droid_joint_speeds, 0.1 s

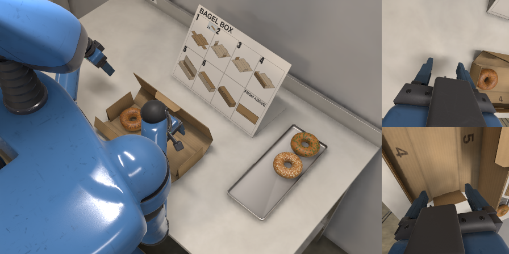R joints -41 8 115 -10 -111 -53, 418 33 98, 26 1 -97, 97 -1 26, 94. L joints 36 13 109 17 -105 -30, 493 438 107, 38 -7 -92, -3 -100 6, 60. Torso joints 681. Base. Camera -171 -586 1356, 44 39 -81, 67 -74 0

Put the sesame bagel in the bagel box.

[0.38, -0.23, 0.30, 0.05, 0.04, -0.37, 0.01, 0.00, 0.00, -0.01, 0.00, 0.00, 0.00, 0.36, 0.000, 0.000, 0.000, 0.00]
